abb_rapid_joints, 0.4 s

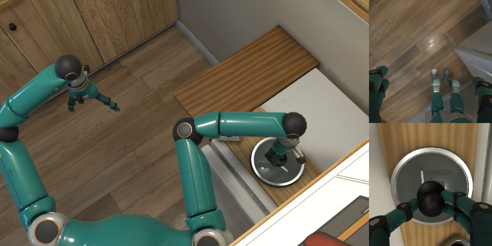R joints 133 7 94 112 -103 -98 139, 417 -436 936, 0 0 -100, -64 77 0, 32, tips 0 -25 145, 12 23 146, -12 25 146. L joints 128 66 -58 93 -70 115 -28, 495 184 1063, 0 0 -100, 0 -100 0, 126, tips 0 75 145, 12 -74 147, -12 -74 147. Torso joints 355. Base. Camera -41 -253 2141, 42 11 -90, 10 -99 -8
T_ROB_R: MoveAbsJ [132.7,6.8,93.9,111.9,-103.4,-98.5,138.5], vmax, fine, tool0;
T_ROB_R: g_MoveTo 32.5;
T_ROB_R: Set_thumb [0.0,-25.3,144.6];
T_ROB_R: Set_index [11.5,23.4,146.0];
T_ROB_R: Set_middle [-11.5,25.1,146.4];
T_ROB_L: MoveAbsJ [127.8,66.4,-58.3,93.1,-70.5,115.2,-27.6], vmax, fine, tool0;
T_ROB_L: g_MoveTo 126.1;
T_ROB_L: Set_thumb [0.0,75.1,145.4];
T_ROB_L: Set_index [11.5,-74.1,146.5];
T_ROB_L: Set_middle [-11.5,-74.1,146.5];
Set_torso [354.8];
Set_base [0.0,0.0,0.0];

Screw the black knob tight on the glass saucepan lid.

T_ROB_R: MoveAbsJ [135.5,7.2,90.5,109.7,-107.3,-101.6,140.1], vmax, fine, tool0;
T_ROB_R: g_MoveTo 53.3;
T_ROB_R: Set_thumb [0.0,-40.0,144.7];
T_ROB_R: Set_index [11.5,39.3,146.2];
T_ROB_R: Set_middle [-11.5,38.8,146.5];
Set_base [0.0,-0.1,0.0];
